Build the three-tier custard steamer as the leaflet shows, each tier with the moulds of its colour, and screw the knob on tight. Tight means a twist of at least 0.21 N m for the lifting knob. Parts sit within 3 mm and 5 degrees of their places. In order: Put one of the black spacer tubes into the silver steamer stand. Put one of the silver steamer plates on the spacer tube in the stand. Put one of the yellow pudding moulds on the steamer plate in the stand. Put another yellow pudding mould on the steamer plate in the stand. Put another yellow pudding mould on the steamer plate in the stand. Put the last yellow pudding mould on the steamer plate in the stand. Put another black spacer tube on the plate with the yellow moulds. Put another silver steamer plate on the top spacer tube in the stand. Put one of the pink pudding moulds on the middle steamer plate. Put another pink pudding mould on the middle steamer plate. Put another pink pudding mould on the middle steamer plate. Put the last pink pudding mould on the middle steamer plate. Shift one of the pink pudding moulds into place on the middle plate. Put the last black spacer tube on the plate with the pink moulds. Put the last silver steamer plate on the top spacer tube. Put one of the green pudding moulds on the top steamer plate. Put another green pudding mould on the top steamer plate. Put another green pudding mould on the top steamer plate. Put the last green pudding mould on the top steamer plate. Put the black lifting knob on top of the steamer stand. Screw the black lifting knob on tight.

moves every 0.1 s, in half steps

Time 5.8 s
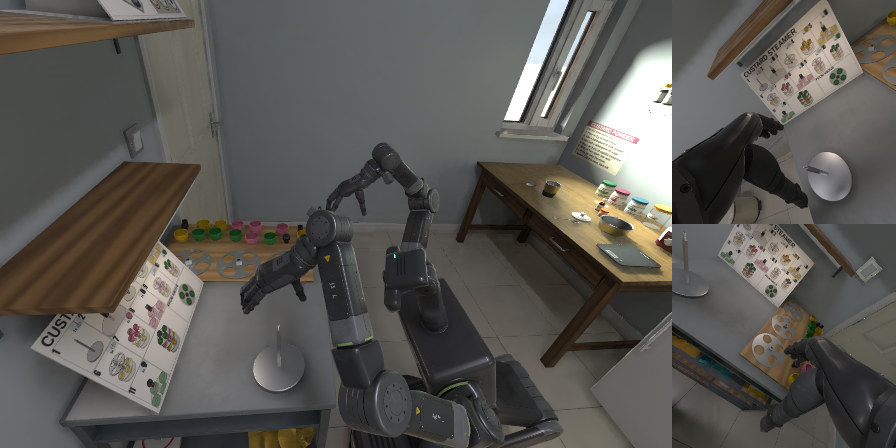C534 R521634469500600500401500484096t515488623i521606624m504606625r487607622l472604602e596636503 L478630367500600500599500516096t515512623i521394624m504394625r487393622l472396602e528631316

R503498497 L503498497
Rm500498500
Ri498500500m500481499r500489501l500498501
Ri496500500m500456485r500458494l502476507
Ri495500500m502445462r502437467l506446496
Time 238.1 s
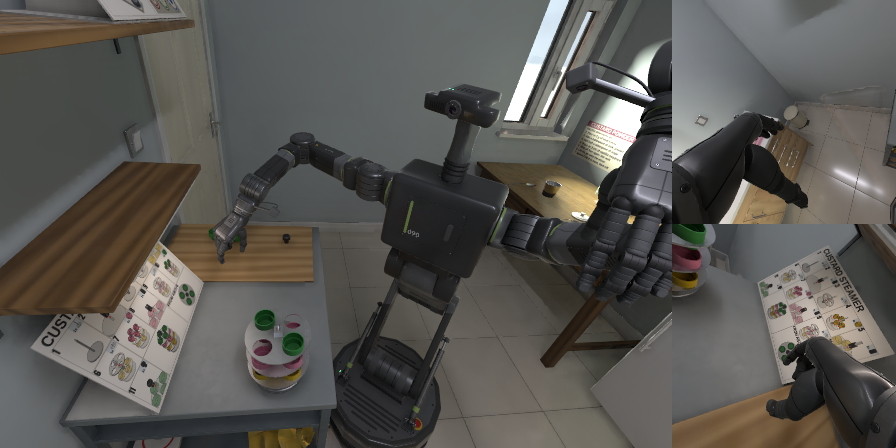C534 R431659437493600505441500419040t515509625i515584626m506544574r490540566l479539559e478602525 L579550319500600500556500583096t515512623i521394624m504394625r487393622l472396602e644560338

R442518597498504494500
R441518598e535498530
R442518597497502497500e529508525
R442518597497502497500
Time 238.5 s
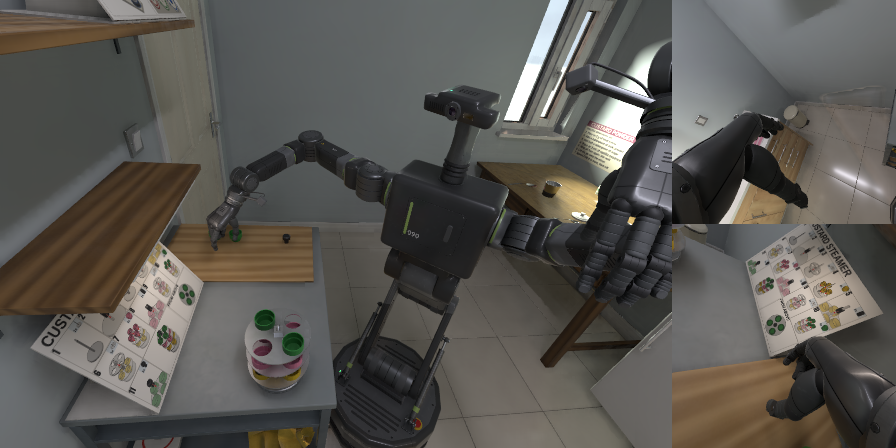C534 R419663457496600503440500420040t515509625i515584626m506544574r490540566l479539559e486602532 L579550319500600500556500583096t515512623i521394624m504394625r487393622l472396602e644560338

R441514598497504497500
R442520600499504498500
R442516597499502498500
R442516597499502498500
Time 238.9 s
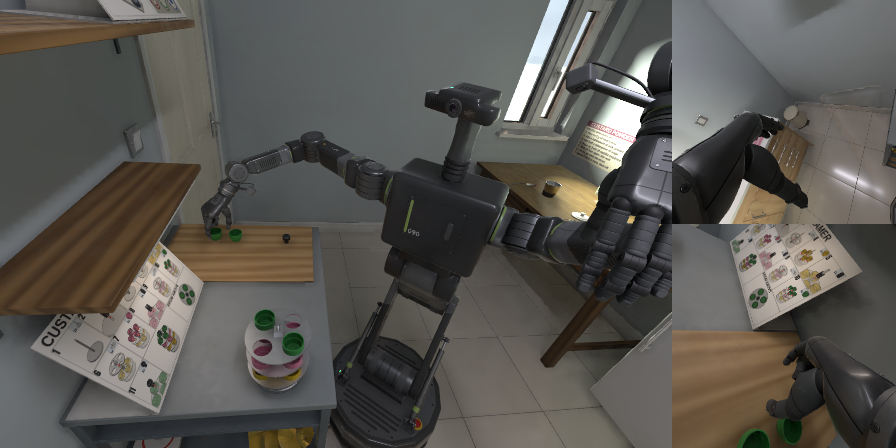C534 R409667475498600501438500421040t515509625i515584626m506544574r490540566l479539559e488603533 L579550320500600500556500583096t515512623i521394624m504394625r487393622l472396602e645560338

R441518595499502498500
R446520589499502498500e480524485
R453522578
R468522555502500499500
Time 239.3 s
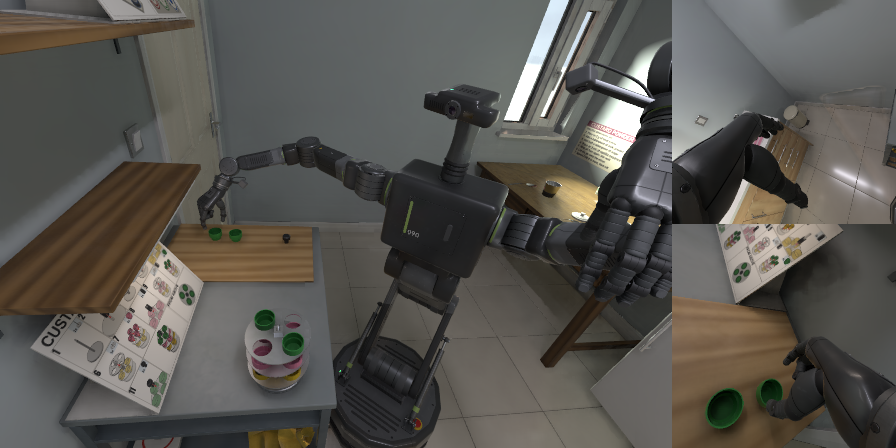C534 R397672495500600499437499422040t515509625i515584626m506544574r490540566l479539559e484607531 L579550320500600500556500583096t515512623i521394624m504394625r487393622l472396602e644560338

R485518526
R497514505
hold
R500500497
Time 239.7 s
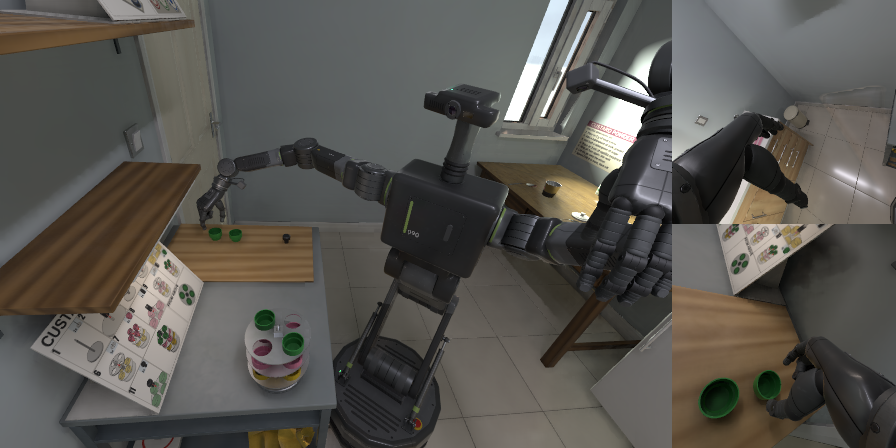C534 R396675497500600500437500422040t515509625i515584626m506544574r490540566l479539559e482608529 L579550319500600500556500583096t515512623i521394624m504394625r487393622l472396602e644560338

hold
hold
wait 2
R502498496
R502498493
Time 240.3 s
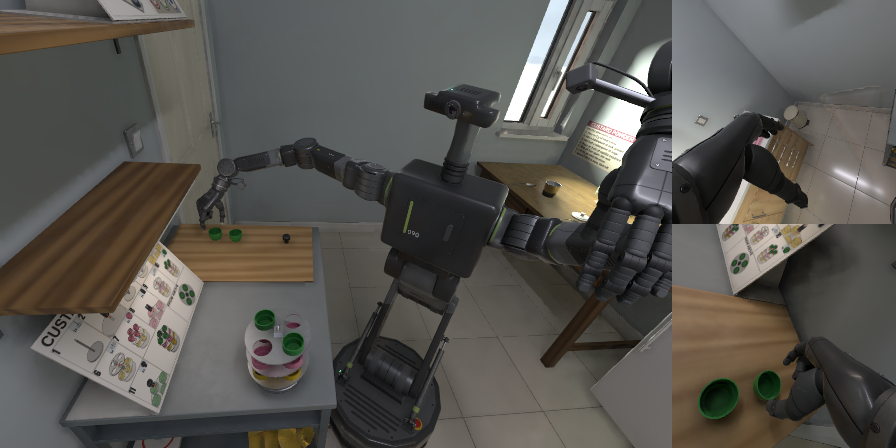C534 R396675497500600500437500422040t515509625i515584626m506544574r490540566l479539559e482608529 L579550320500600500556500583096t515512623i521394624m504394625r487393622l472396602e644560338

hold
hold
hold
R502508499
R504520499
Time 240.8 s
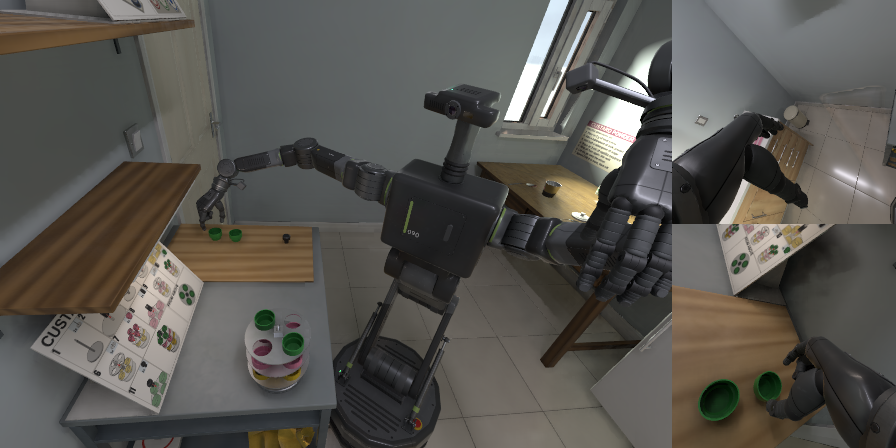C534 R396675496500600500437500422040t515509625i515584626m506544574r490540566l479539559e482608529 L579550320500600500556500583096t515512623i521394624m504394625r487393622l472396602e644560338

R504536499500502500500
R502542499t500502500i500498500
R500534497t500504500i500496500
R500520497i500496500
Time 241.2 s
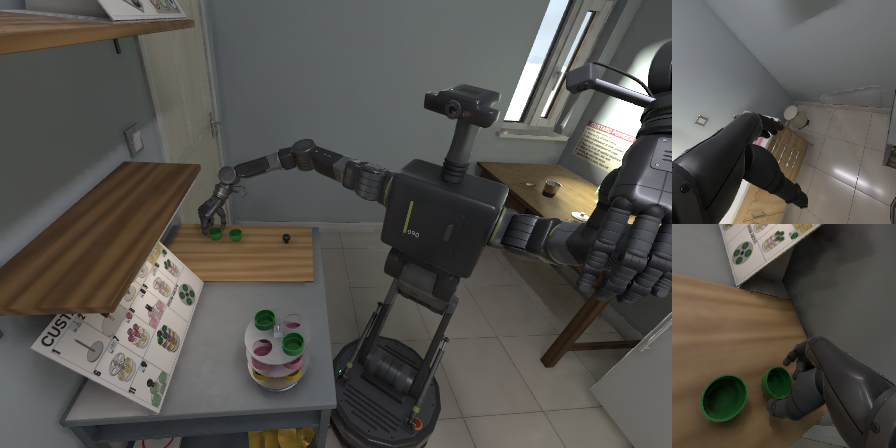C534 R396683496500600500437500423037t515511625i515582626m506544574r490540566l479539559e481610527 L579550320500600500556500583096t515512623i521394624m504394625r487393622l472396602e644560338

R500508497t500504500i500496500
Rt500503500i500495500
Rt500503500i500495500
Rt500504500i500494500
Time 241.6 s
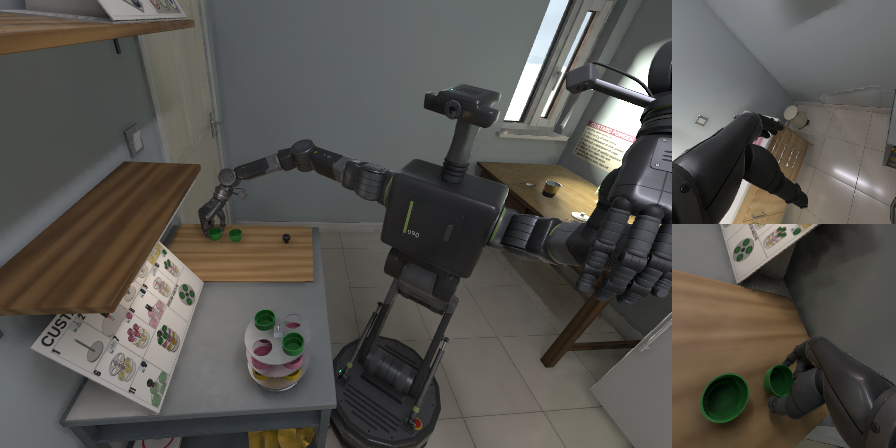C534 R396685496500600500437500423031t515514625i515578626m506544574r490540566l479539559e481610527 L579550320500600500556500583096t515512623i521394624m504394625r487393622l472396602e644560338

Rt500504500i500494500
R502490499t500502499i500496499
R502476499t500507499i501493499m500500498r500500498l500500498
R509460485500502500500t501511498i502490498m500500497r500500497l501500497
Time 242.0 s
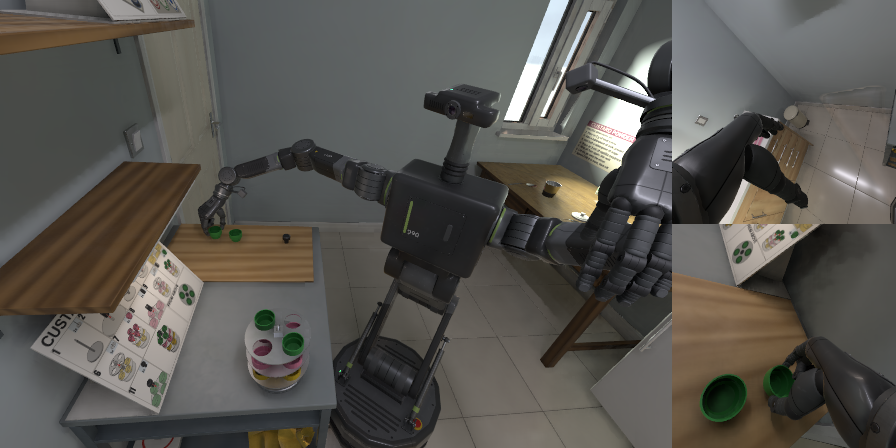C534 R396682496500600500437500423029t515515624i515575625m506544573r490540565l479539558e481610527 L579550320500600500556500583096t515512623i521394624m504394625r487393622l472396602e644560338

R521448462500506500500t501511499m500500497
R534444438500512500500t501511499i501489498m500500497r500500497l501501497
R545450416500518500500m500500497r500500497
R552458403500522500500m500500497l500500498
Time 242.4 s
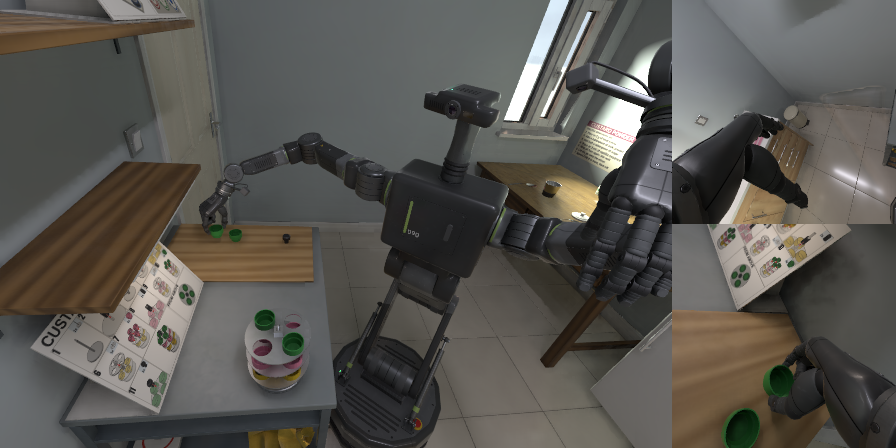C534 R402673486500600500431500428028t515516624i515574625m507544569r490540562l479540555e486604532 L579550320500600500556500583096t515512623i521394624m504394625r487393622l472396602e644560338

R552462400500524500500m500500497r500500497l500500498e512466508
R554460399497526500500e504474502
R552460400497526500500m500500497r500501497l500501498e496482495
R553462401499528498500e484492487
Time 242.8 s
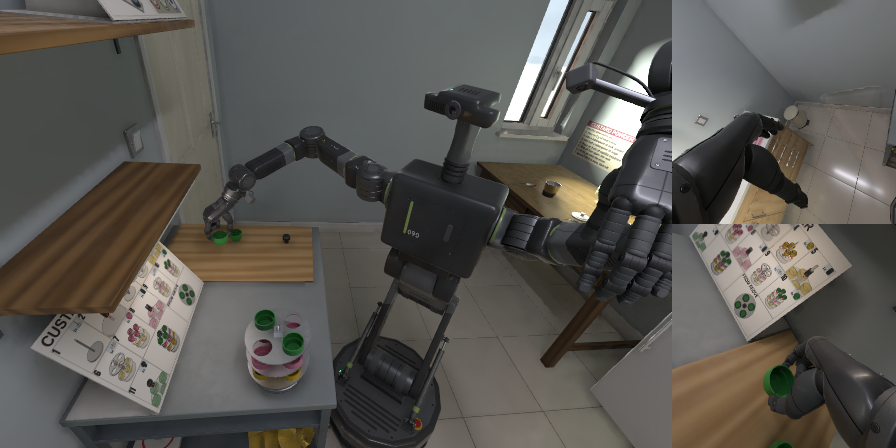C534 R414665464499600500419500442028t515516624i515574625m507544565r490540558l479540553e487598533 L579550319500600500556500583096t515512623i521394624m504394625r487393622l472396602e644560338

R552464403500530497500m500500497l500501498e475502479
R551460398499532498500m500501498r499501499e464510472
R552464400500532500500e453516456
R551458398498532501500
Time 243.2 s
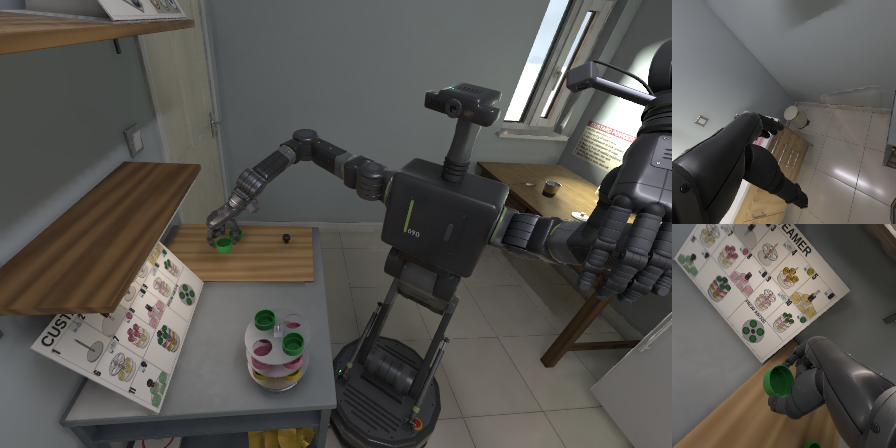C534 R424657444499600500408499461028t515516624i515574625m507545563r490541557l478541551e480599527 L579550320500600499556500583096t515512623i521394624m504394625r487393622l472396602e644560338

R555468403502532499500r500501499l500501499
R552460400500532500500
R553462401502532499500
R555462400500534497500
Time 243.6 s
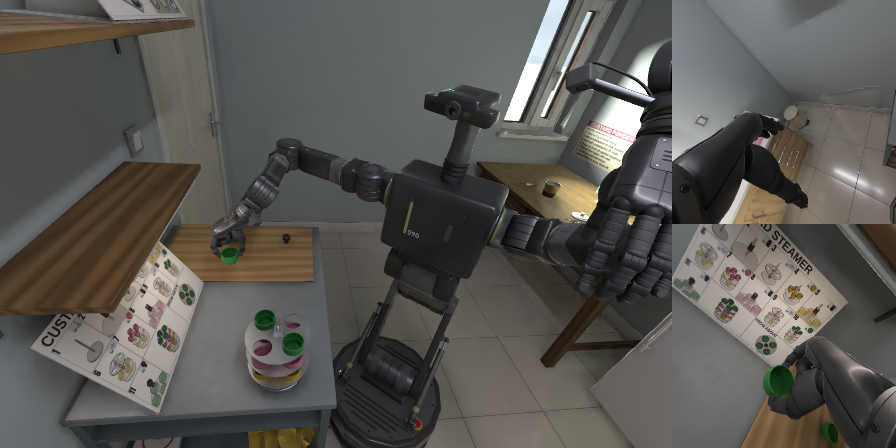C534 R433651427500600500402500479028t515516624i515574625m507545563r490542556l478542551e468603511 L579550319500600500556500583096t515512623i521394624m504394625r487393622l472396602e644560338

R555462400500534500500e438510372
R553466401500532500500e449502360
R555468400502532499500
R557474399502532499500
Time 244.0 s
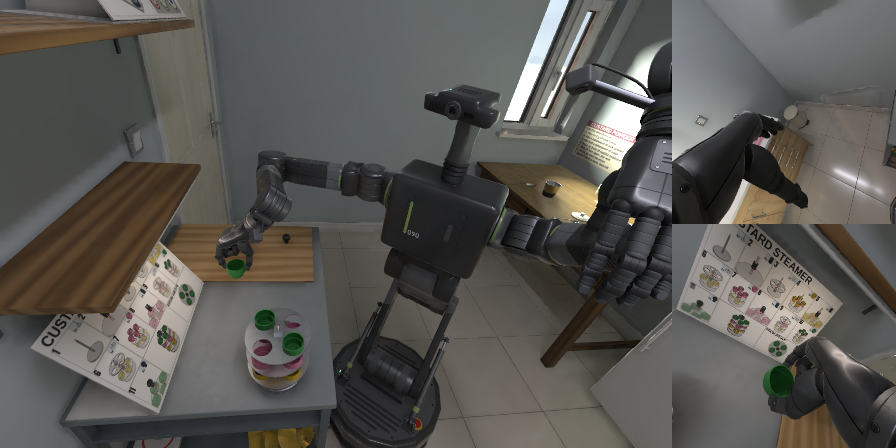C534 R445643405500600500400500505028t515516624i515574625m507545563r490542556l478542551e457605484 L579550319500600500556500583096t515512623i521394624m504394625r487393622l472396602e644560338

R557476399502530499500e487482350
R557482399500528500500e501460359
R555486400500528500500e514442364
R558492400500528500500e525444367
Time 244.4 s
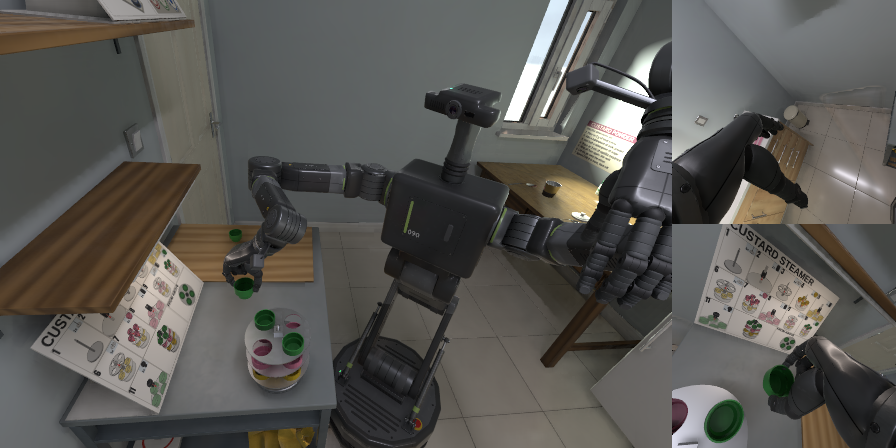C534 R456640384500600500403500526028t515516624i515574625m507545563r490542556l478542551e457599456 L579550319500600500556500583096t515512623i521394624m504394625r487393622l472396602e644560338

R558494400500526500500e541442370
R558498400500522500500e552442377
R555498400500522500500e562446384
R550506410498520501500e567454396
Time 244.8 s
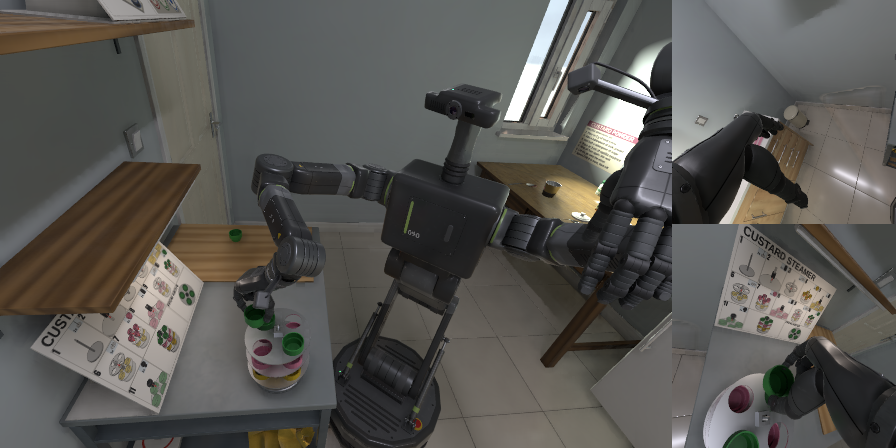C534 R467640363500600501409500541028t515516624i515574625m507545563r490542556l478542551e466587430 L579550319500600500556500583096t515512623i521394624m504394625r487393622l472396602e644560338

R537530435498516501500e556474423
R523536462e537488451
R509532485499504498500e521492475
R500518500
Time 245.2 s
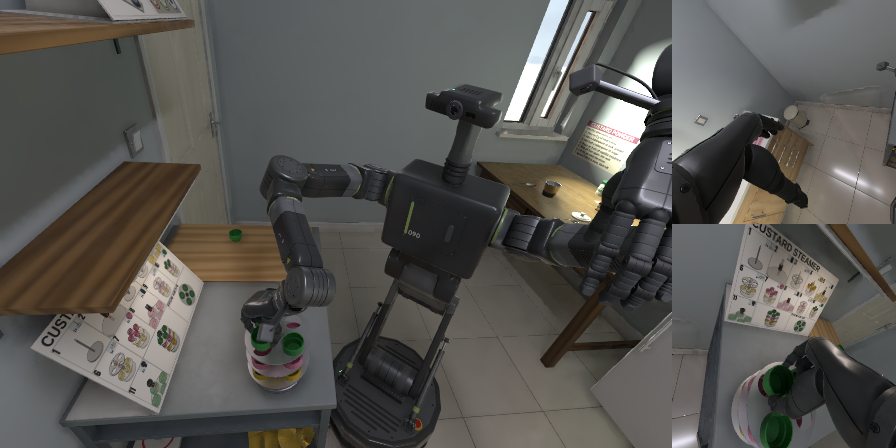C534 R472647356500600500412500547028t515516624i515574625m507545563r490542556l478542551e475583419 L579550319500600500556500583096t515512623i521394624m504394625r487393622l472396602e644560338

hold
hold
hold
hold
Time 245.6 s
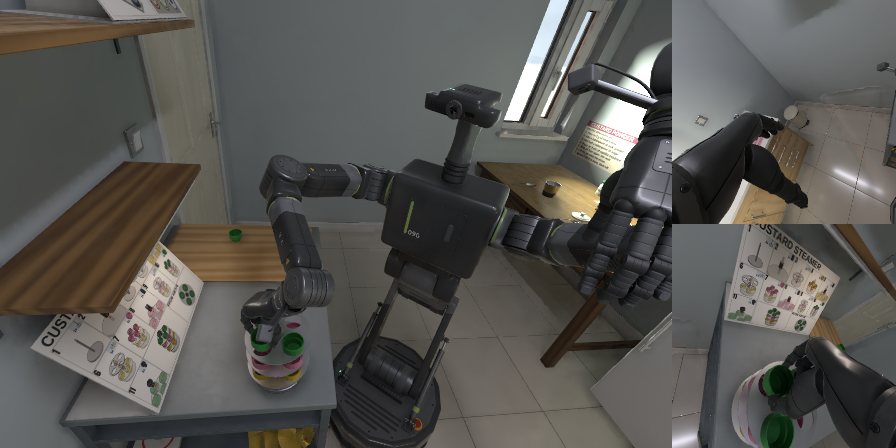C534 R471648356500600500411500547028t515516624i515574625m507545563r490542556l478542551e475583419 L579550319500600500556500583096t515512623i521394624m504394625r487393622l472396602e644560338

hold
hold
R499498506
R498498507
hold
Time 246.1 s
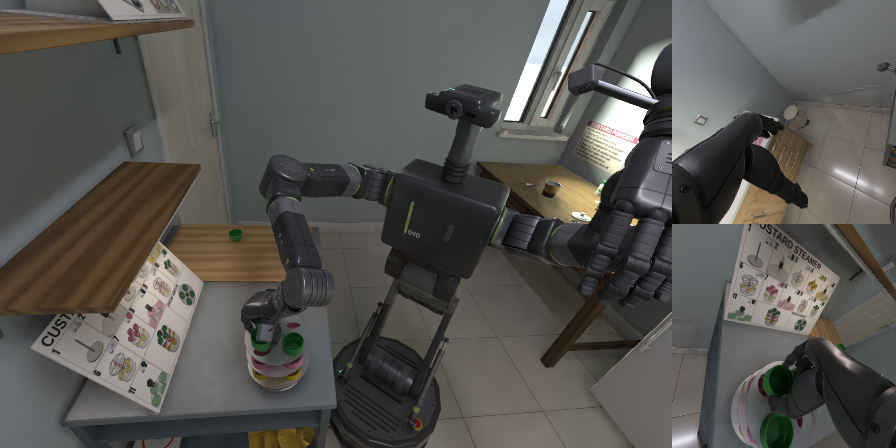C534 R471648357500600500411500546028t515516624i515574625m507545563r490542556l478542551e475583419 L579550319500600500556500583096t515512623i521394624m504394625r487393622l472396602e644560338

hold
hold
R500506503
R500514503
R500524503
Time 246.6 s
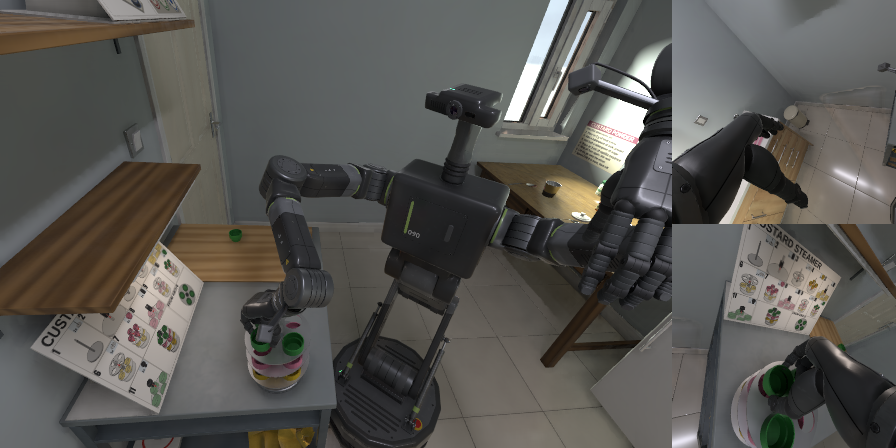C534 R471649357500600500411500546028t515516624i515574625m507545563r490542556l478542551e475584419 L579550319500600500556500583096t515512623i521394624m504394625r487393622l472396602e644560338

R498526501
R500522503
R500514503t500508499i501492499r500501500
R500506503t500503500i500497500
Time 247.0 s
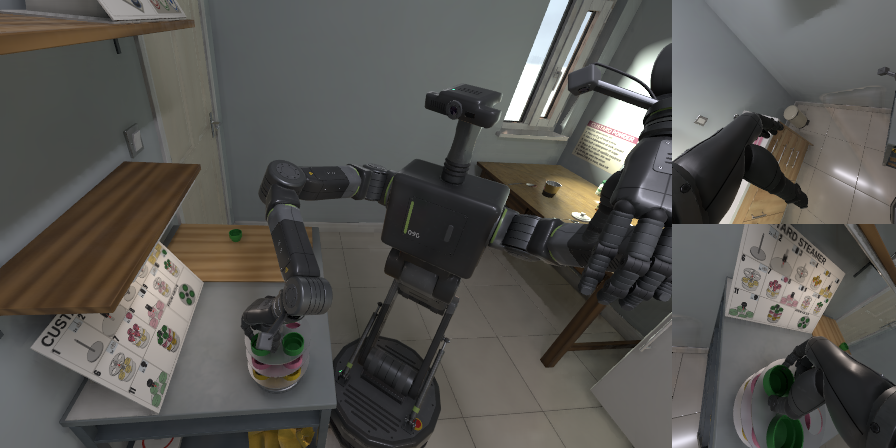C534 R471654357500600500411500547028t515516624i515574625m507545563r490542556l478542551e474586419 L579550319500600500556500583096t515512623i521394624m504394625r487393622l472396602e644560338

Rt500499500i500501500r500499500
Rt500499500i500501500r500499500
Rt500498500i500502500
Rt500498500i500502500
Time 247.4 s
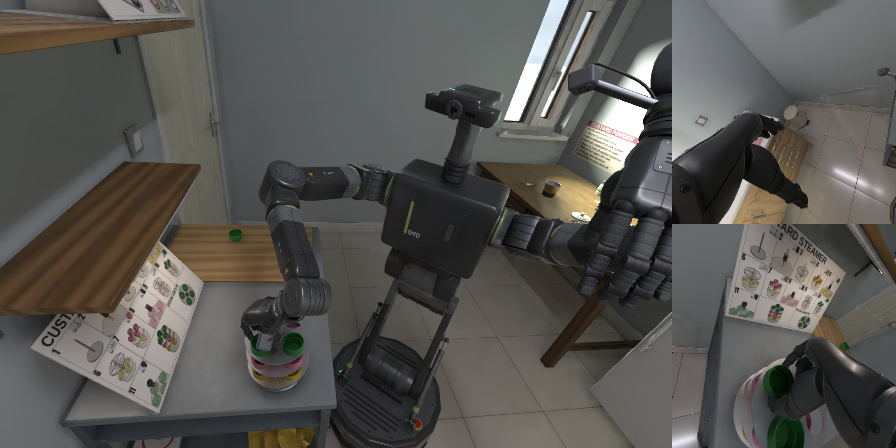C534 R471654357500600500411500547032t515514624i515577626m507545563r490542556l478542550e474587418 L579550319500600500556500583096t515512623i521394624m504394625r487393622l472396602e644560338

Rt500494500i500506500m500500502r500500501l500499501
Rt500495500i500507500m500499505r500498503l500499503
Rt500497500i500506500m500500506r500499506l500499503
Rm500500506r500499504l501498506
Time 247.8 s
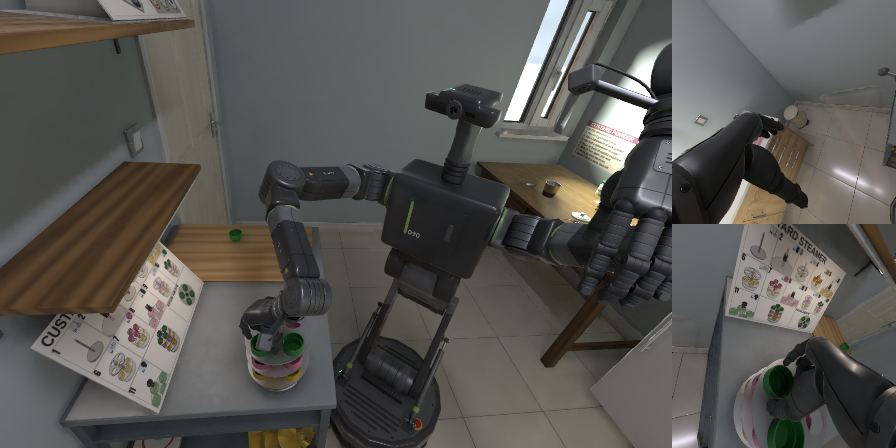C534 R471654357500600500411500547040t515509624i515584626m507544568r490540560l478541553e474587418 L579550319500600500556500583096t515512623i521394624m504394625r487393622l472396602e644560338

Rm500500506r500500503l501499503
Rm500499505r500500502
Rr500500502l500500502
Rr500500502
Rr500500502
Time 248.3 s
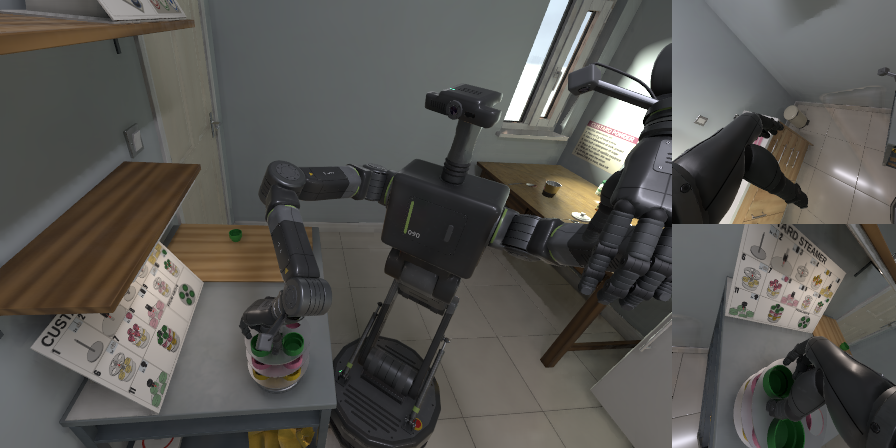C534 R471654357500600500411500547040t515509624i515584626m507543574r490540563l478540557e474587418 L579550319500600500556500583096t515512623i521394624m504394625r487393622l472396602e644560338

Rr500500502l500500502
R500490503r500500502
R500476503
R491464515
R474460537
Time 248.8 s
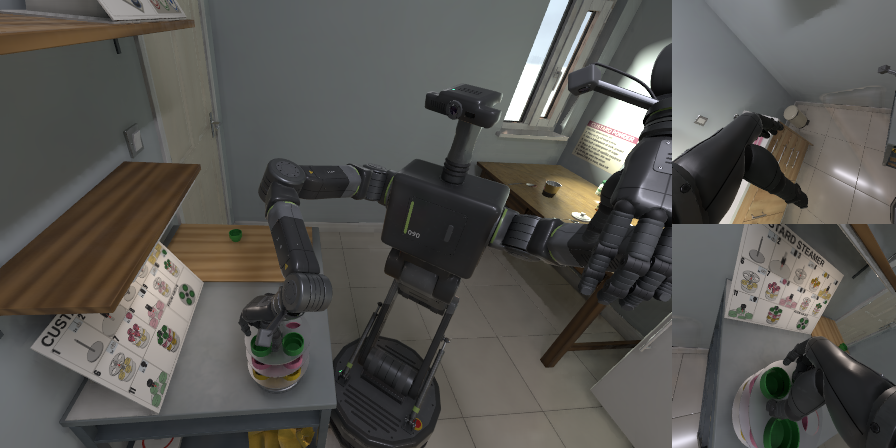C534 R470651357500600500411500546040t515509624i515584626m507543574r490540566l478539559e474585420 L579550319500600500556500583096t515512623i521394624m504394625r487393622l472396602e644560338

R452468561e467476558
R434484580500502500500e458482578
R427496591
R427500594500502500500
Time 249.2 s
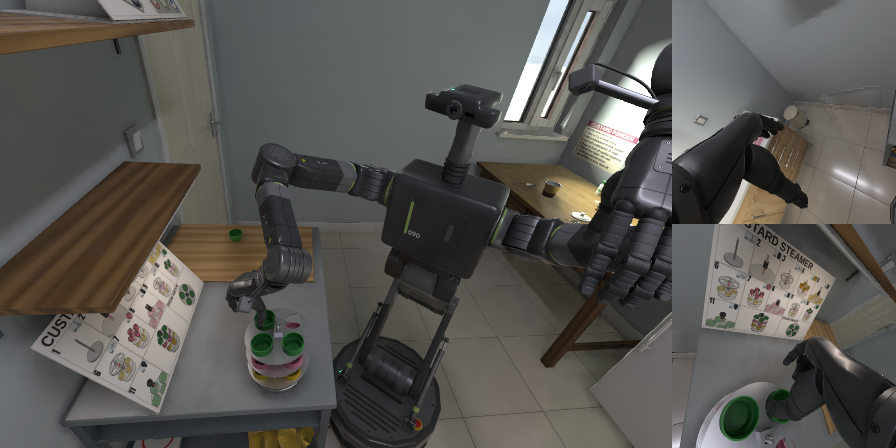C534 R461647369500600500412500547040t515509624i515584626m507543574r490540566l478539559e466582435 L579550319500600500556500583096t515512623i521394624m504394625r487393622l472396602e644560338

R430500594500502500500
R434502596500504500500e471504597
R441506598e477508597
R446508601e482512601
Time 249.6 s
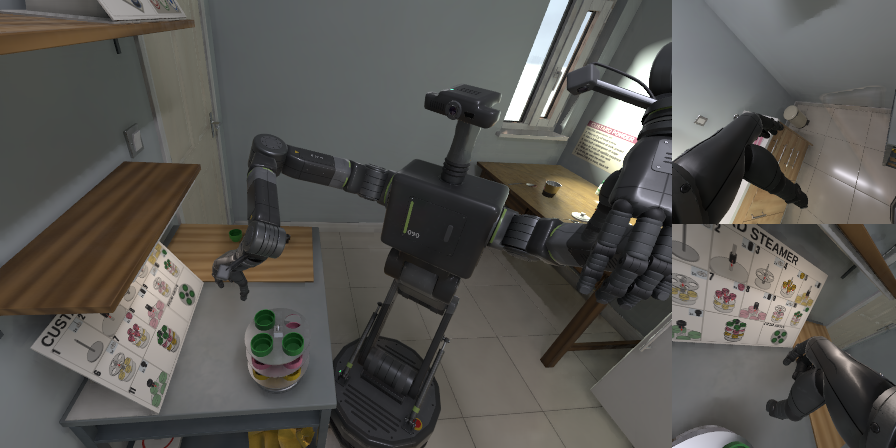C534 R446647388500600499413501549040t515509624i515584626m507543574r490540566l478539559e459583455 L579550319500600500556500583096t515512623i521394624m504394625r487393622l472396602e644560338

R452512605501502502500e487518604
R459516607501504502500e493524604
R467520608e500528607
R472520611500502500500
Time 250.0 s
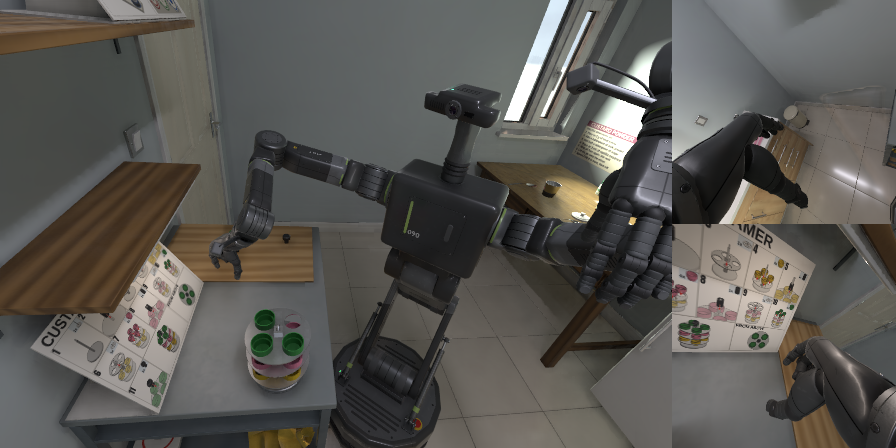C534 R436651412500600500413500550040t515509624i515584626m506543574r490540566l478539559e457587476 L579550319500600500556500583096t515512623i521394624m504394625r487393622l472396602e644560338

R475524611500504500500
R477522610
R477524610
R477524610501502502500
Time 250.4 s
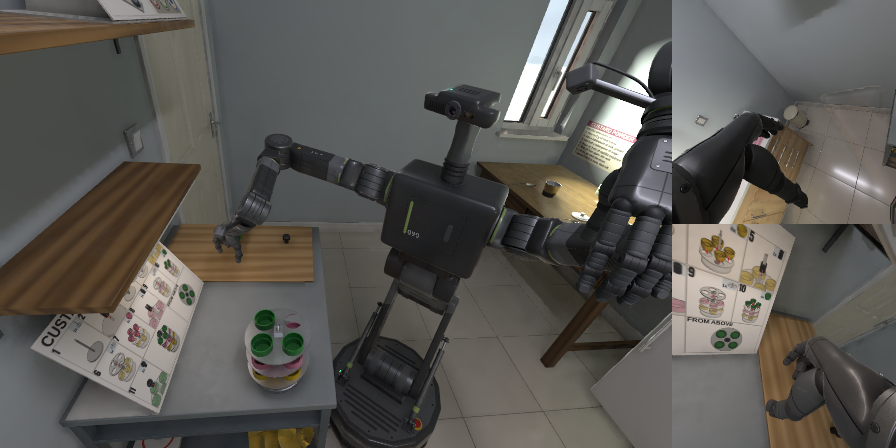C534 R431656434500600499414501552040t515509624i515584626m507543574r490540566l478539559e462598499 L579550319500600500556500583096t515512623i521394624m504394625r487393622l472396602e644560338

R477524610501504502500
R477522610
R475524611500504500500
R475524608
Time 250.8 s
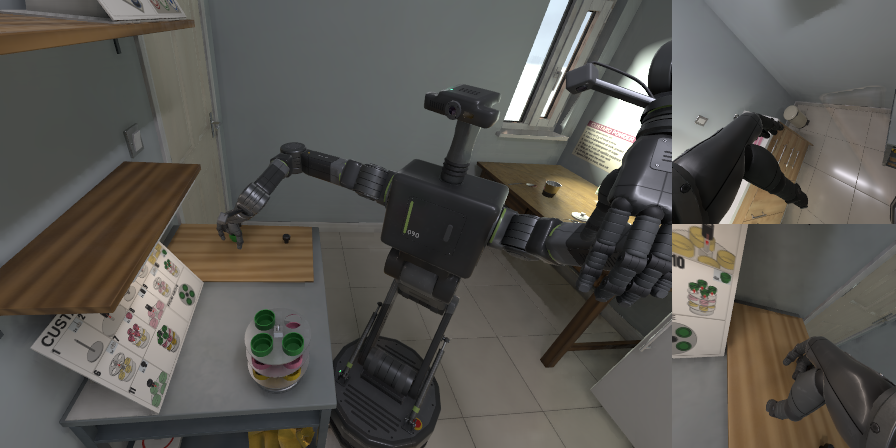C534 R426661456500600499415501553040t515509624i515584626m506543574r490540566l478539559e473610518 L579550319500600500556500583096t515512623i521394624m504394625r487393622l472396602e644560338

R475524608
R475522608501502502500
R475524611501504502500
R475524608
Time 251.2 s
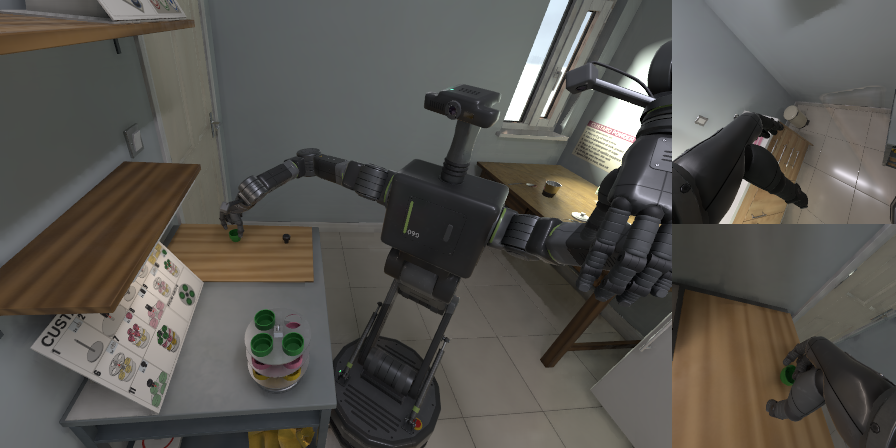C534 R420667479500600499416501555040t515509624i515584626m506543574r490540566l478539559e486618531 L579550320500600500556500583096t515512623i521394624m504394625r487393622l472396602e644560338

R479524600
R482526585
R487526560
R494522528
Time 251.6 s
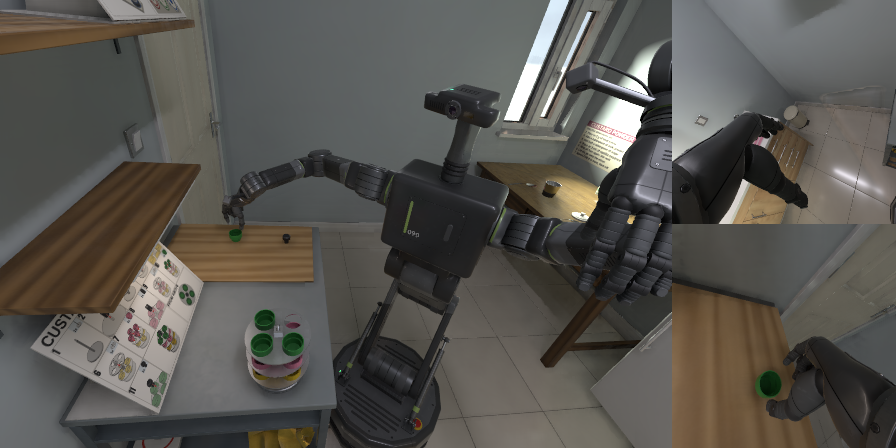C534 R416672497500600499417500555040t515509624i515584626m506543574r490540566l478539559e496620537 L579550320500600500556500583096t515512623i521394624m504394625r487393622l472396602e644560338

R499514506
R500506497
hold
hold
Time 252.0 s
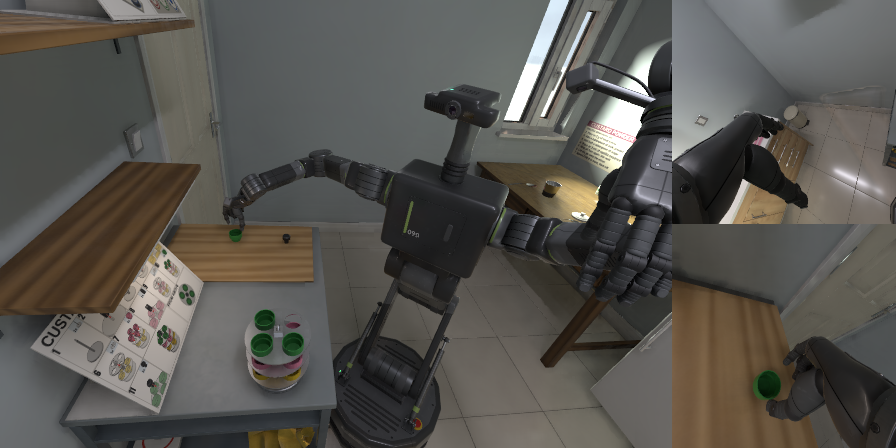C534 R416675498500600500417500555040t515509624i515584626m506543574r490540566l478539559e496620537 L579550320500600500556500583096t515512623i521394624m504394625r487393622l472396602e644560338

R500498497
hold
hold
R501498494
R501498492
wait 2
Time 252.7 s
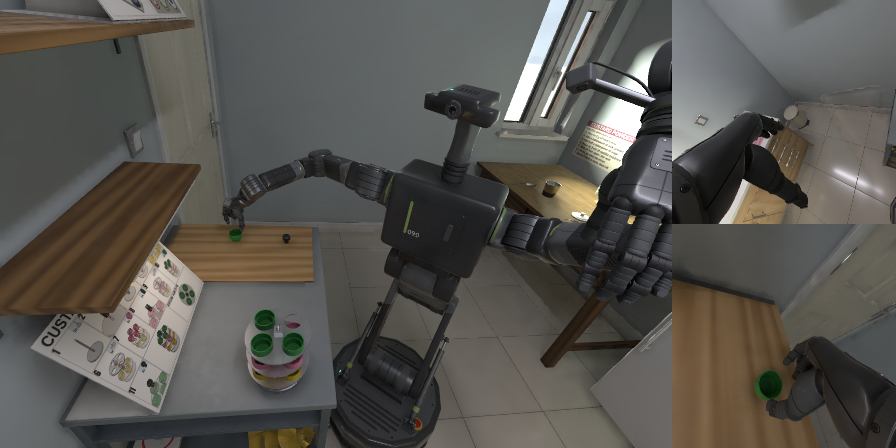C534 R416675497500600500417500555040t515509624i515584626m506543574r490540566l478539559e496620537 L579550320500600500556500583096t515512623i521394624m504394625r487393622l472396602e644560338

hold
R500508497500502500500e496506495
R499522498e496508495
R499536498502502499500e497508497
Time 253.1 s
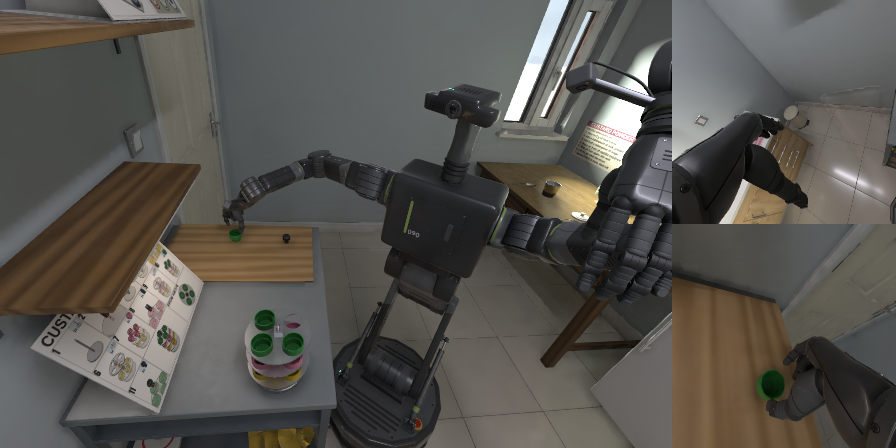C534 R416678497500600500417500556040t515509624i515584626m507543574r490540566l478539559e495621536 L579550320500600499556500583096t515512623i521394624m504394625r487393622l472396602e644560338

R502544499t500502500i500498500e493502495
R502536496t500505500i500496500e495500497
R502522499i500496500
R500508497t500504500i500495500
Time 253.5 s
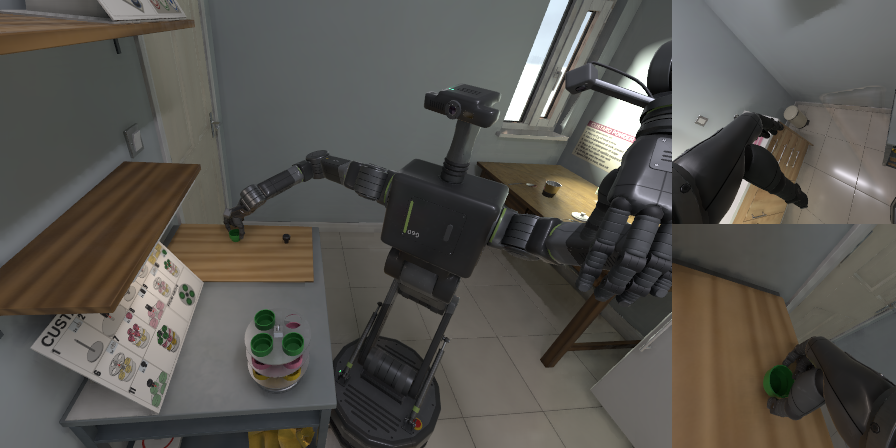C534 R416684497500600500417500556034t515513624i515581626m506543574r490540566l478539559e494621535 L579550320500600500556500583096t515512623i521394624m504394625r487393622l472396602e644560338

Rt500503500i500495500
Rt500503500i500495500
Rt500504500i500494500
Rt500501500i500498500
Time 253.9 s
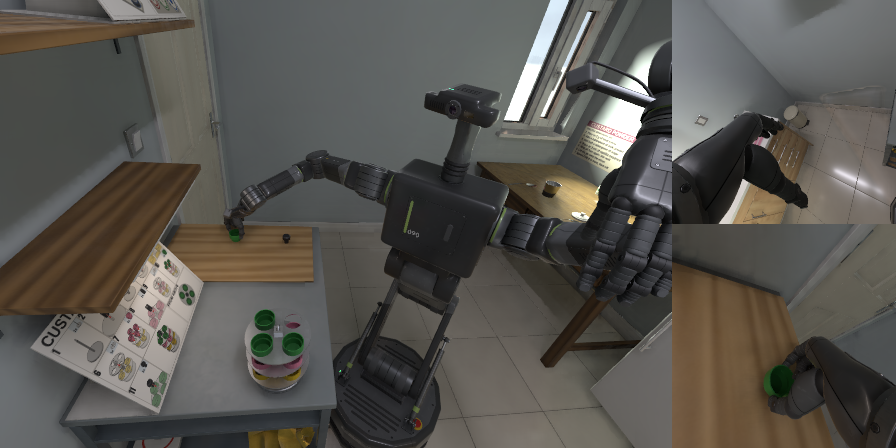C534 R416685497500600500417500556030t515515625i515576626m507543574r490540566l478539559e494621535 L579550320500600500556500583096t515512623i521394624m504394625r487393622l472396602e644560338

R502490499t501505499i501495499m500500499r500500499l501500499
R502474499t500510499i501491499m500500497r500500497l501500497
R510460484
R524450460t501511499i501489499m500500497r500500497
